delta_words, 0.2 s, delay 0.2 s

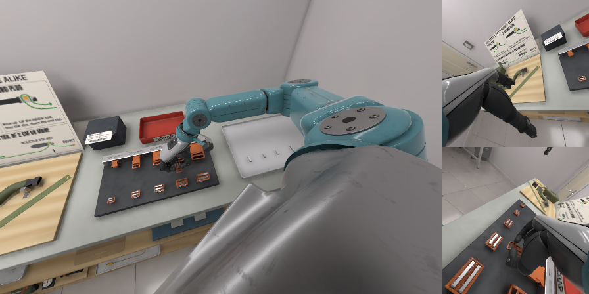R -147 478 282, 5 100 -7, -95 3 -31, 6, tips 17 32 107, 18 61 108, 7 45 63. L -451 300 19, 0 100 0, 75 0 -66, 96, tips 15 12 123, 21 -106 124, 4 -106 125. Base. Head -49 52. Camera 527, 0 78 62, 100 0 0

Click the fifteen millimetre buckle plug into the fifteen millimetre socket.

R right 57 down 1 away 14 tipnear 1 close 6t500502499i500495498m500500500 L right 0 tipaway 0
